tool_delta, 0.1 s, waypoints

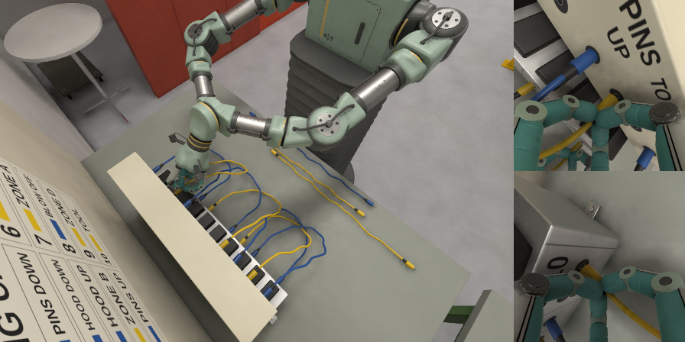R -276 784 409, -46 77 -45, 55 64 54, 2, tips 0 -5 128, 10 5 134, -10 5 134. L -240 650 300, -46 77 -45, -55 -64 -53, 2, tips 0 5 128, 10 -5 133, -10 -5 133. Base. Camera 839, -3 88 48, 100 3 0

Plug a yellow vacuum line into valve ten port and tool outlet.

R504487507500500500498t500506496i481490484m520490483 L501513507500499499498t500494496i481509485m519510484 B500500500
